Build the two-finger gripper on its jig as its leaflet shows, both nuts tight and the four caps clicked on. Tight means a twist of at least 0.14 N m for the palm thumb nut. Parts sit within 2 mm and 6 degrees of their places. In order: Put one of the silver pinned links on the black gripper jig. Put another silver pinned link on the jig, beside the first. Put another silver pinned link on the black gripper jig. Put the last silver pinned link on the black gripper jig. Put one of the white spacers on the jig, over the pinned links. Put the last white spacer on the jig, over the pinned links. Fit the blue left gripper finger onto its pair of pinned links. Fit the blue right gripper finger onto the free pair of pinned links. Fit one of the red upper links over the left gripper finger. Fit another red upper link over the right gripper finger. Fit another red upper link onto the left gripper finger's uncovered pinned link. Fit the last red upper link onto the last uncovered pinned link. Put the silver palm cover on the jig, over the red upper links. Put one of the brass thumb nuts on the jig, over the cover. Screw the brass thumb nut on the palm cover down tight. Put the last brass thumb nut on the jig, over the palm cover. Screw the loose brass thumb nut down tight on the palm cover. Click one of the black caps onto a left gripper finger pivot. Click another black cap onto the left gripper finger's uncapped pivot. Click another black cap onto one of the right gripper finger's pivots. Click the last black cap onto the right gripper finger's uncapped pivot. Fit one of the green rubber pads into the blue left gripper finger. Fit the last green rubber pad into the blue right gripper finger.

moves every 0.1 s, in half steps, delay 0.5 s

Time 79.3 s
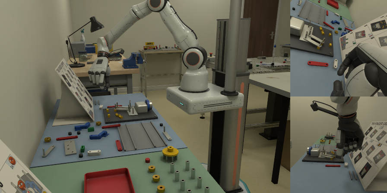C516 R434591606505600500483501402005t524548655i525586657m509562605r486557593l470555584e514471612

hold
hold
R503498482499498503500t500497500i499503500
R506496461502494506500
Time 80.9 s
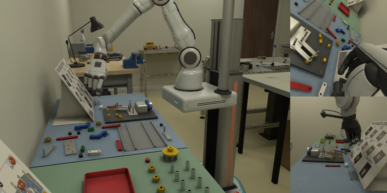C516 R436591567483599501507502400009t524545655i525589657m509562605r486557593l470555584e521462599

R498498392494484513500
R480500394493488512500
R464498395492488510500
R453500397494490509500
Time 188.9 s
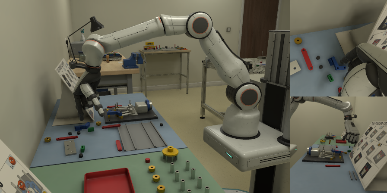C516 R441593503527594479428534560099t522484675i522646677m509562605r486557594l469556584e553501509

R528502484
R528496484
R519484488
R507470496
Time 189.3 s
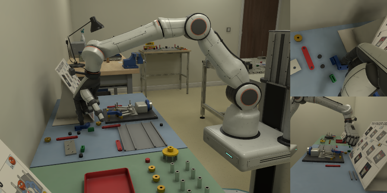C516 R441599503528594480428534560099t522484675i522646677m509562605r486557594l469556584e552502508

R503464501
R503464501
R504478500
R502492499
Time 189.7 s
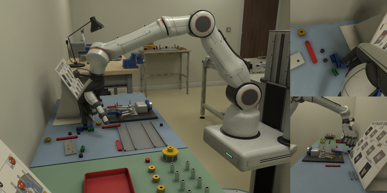C516 R446600500527594480428534560099t522484675i522646677m509562605r486557594l469556584e556499508

hold
hold
hold
hold
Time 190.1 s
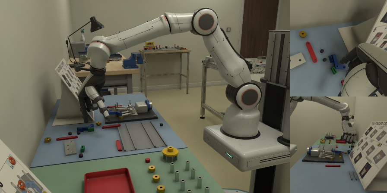C516 R447593499527594480428534560099t522484675i522646677m509562605r486557594l469556584e558498508

hold
hold
hold
hold
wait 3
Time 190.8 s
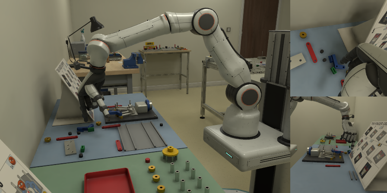C516 R447593499528594480428534560099t522484675i522646677m509562605r486557594l469556584e558498508

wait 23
R501498502t500503501i500499500
R499500506504494502500t499512502i499493501
R493504512509484504500t499517502i499489501
R488508515516474506500i500492499
R481510519521466510500t500510499i500495498
R481510522523460514500t500509500i500494499
R483510522524458515500t501510500i500490500
R486514526523458518500t500512500i500487500
R486516526520460520500t500510500i500488500
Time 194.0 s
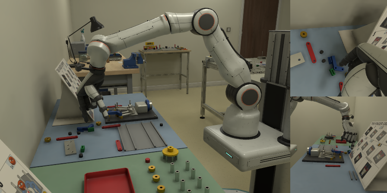C516 R445593501527595487422530556079t521498677i521635680m509562605r486557594l469556584e558498508

R490518521515468516500t500509499i500488495
R494518513510478512500t500508495i500488488
R498516508505488508500t500509487i501488481
R500512504t501509483i502489484
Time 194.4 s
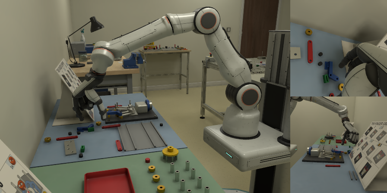C516 R440596507519598511407514533062t521509677i521625678m509562605r486557594l469556584e559497507

Rt500504489i502490490
Rt501504490i502490497
R503498501t502508494i501494499
Rt502512495i500495500
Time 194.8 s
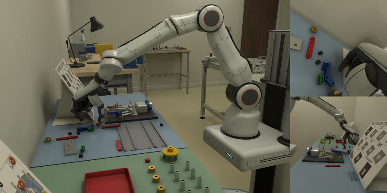C516 R437600512505597524401502513041t522522674i522607670m509562605r486557594l469556584e563495508

Ri500497500
Rt500507499i500497500
Rt500502500
hold
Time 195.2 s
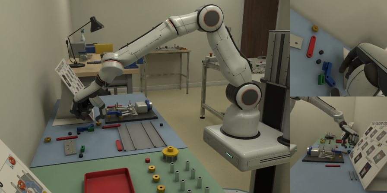C516 R437601512504597524401501512025t523532656i524593656m509562605r486557594l469556584e563495508

Rt500501500
R501506502t500500499i500497499r500500499
R499520503t501503498i501495498m500500497r500501496l501500497
R499534503t501500500i500499500m500500501r500500499l501500500
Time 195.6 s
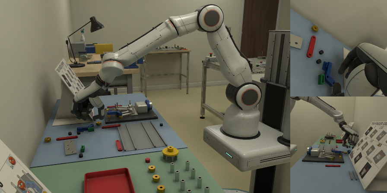C516 R437602512504597524401501512013t524542655i525590657m509562605r486557594l469556584e563495508

R500538504t501501501i500501501m500500501r500500501
R502532503t500500501l500500502
R501520502
hold
R502500499
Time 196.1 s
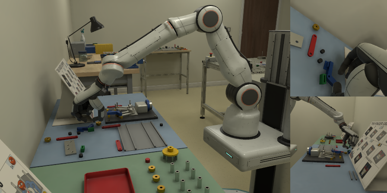C516 R436605512504597524401501512010t524543653i525587655m509562603r486557592l470556583e562495508

hold
hold
Rt500501500
Rt500505500i500495500
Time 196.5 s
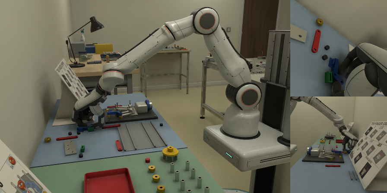C516 R436611513504597524401501512010t525544654i525589656m509562605r486557594l470556585e559497508

hold
Rt500504500
Rt500503500i501495500
Ri501495500
Rt500498500i500500501
R501496502t501504497i501495497m500500498r500500498l500500498
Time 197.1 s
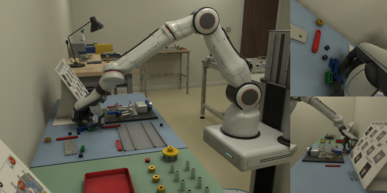C516 R436611512504597524401501512009t525545654i525589657m509562605r486557594l470556585e559497508

R501488502t502512494i502489494m500499495r500500496l501500496
R501470502t502517492i503485491r500500496l501501496
R502450499t501513495i502488494m500500495r500500496l501501496
R514442510i501489495m500500495r500500496l501501496
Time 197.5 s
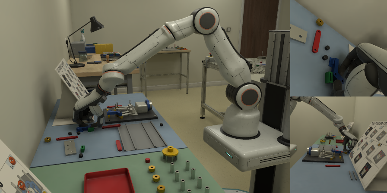C516 R436611512504597524401501512002t525549655i526583657m509562605r486557594l470556585e559497508

R533446526t501508497i500493497r500501496
R547458558500498500500m500500496r500501496l500501497
R545476590t502509496i502491496m500500496r500501496l500501497
R539488613499498498500t502511496i502489495m500500496r500501496l500501497
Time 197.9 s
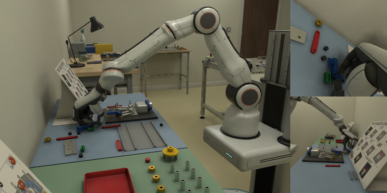C516 R436608513504597524401501512000t525550653i526582656m509561601r486557590l470556581e560497508

R533490619t502513495i502487494m500501496r500501496l500501497
R532490617500498500500t502515494i502486493
R539488620t503517492i503484491m500502498r499502498l500501498
R539492606m500502498
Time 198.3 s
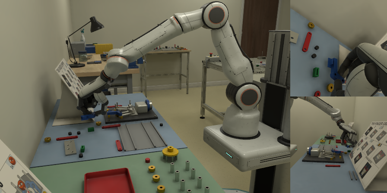C516 R442597519503597525401500512000t524550654i526582656m509561596r486558586l470557577e569491511

R535496584t503518492i504483491r499502499
R528500558502498499500
R521502536
R514506522
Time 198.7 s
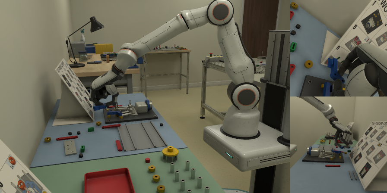C516 R449595544503597524400500510001t524550654i526582656m509562591r486559581l469559573e576489518

R506508510
R501506502t503512495i498487493r500501499
R502502499t502508496i497491495m500500499r500501498l500501499
R502500499t502507497i497492496r500501499
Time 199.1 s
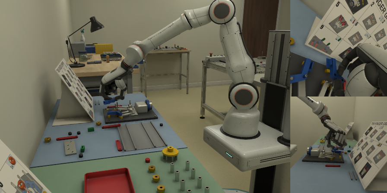C516 R457594564502597524400500508000t524551654i530582657m509564589r486561580l469559572e580488522

hold
Rl501499501
R502498499500502500500
R503500498499508503500
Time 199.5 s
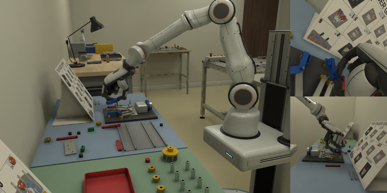C516 R458596566502597524400500509000t524551654i530582657m509564589r486561580l469559572e580488522

R505502497498510504500
R504502500498510504500
R504500502499508503500m500500501
R503498501t502509496
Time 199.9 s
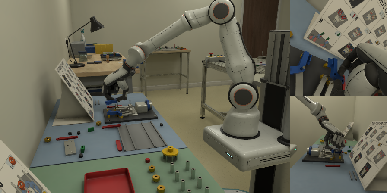C516 R458596566503597524400500509002t525550654i526582657m509564588r486561579l469560572e580488522

R502498499
hold
Rt502508497
R501500502500496500500
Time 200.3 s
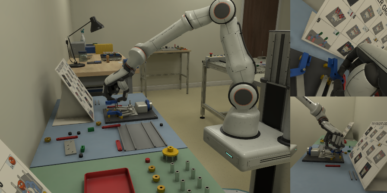C516 R459597566502597523401498515002t525550654i526582657m509564588r486561579l469559572e581488522

R501502502499490498500
R501502502499492498500
R500502500t502510496i502491496
R502504499t502509496i502492496
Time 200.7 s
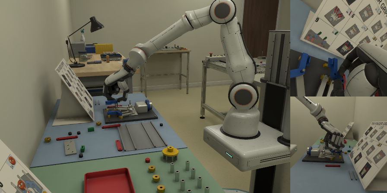C516 R459597566502597523401498517002t525550654i526582657m509564589r486561579l469559572e581488522

R502504499
Ri501492496
R503500501
hold
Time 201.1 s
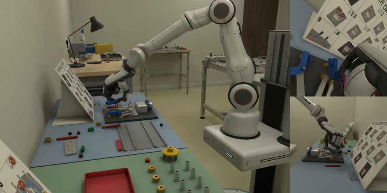C516 R459597566502597523401499512002t525550655i526582657m509564589r486561579l469559572e580488522

hold
R502500499
R502510499498498501500
R502520499
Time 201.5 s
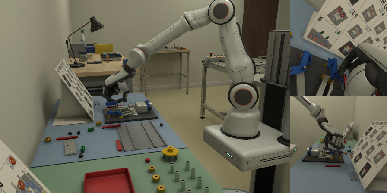C516 R459598566502597523401499512002t525550654i526582657m509564589r486561579l469559572e580488523

R502524499498498501500
R502520499t501508497
R502512499500500500500
R502506499
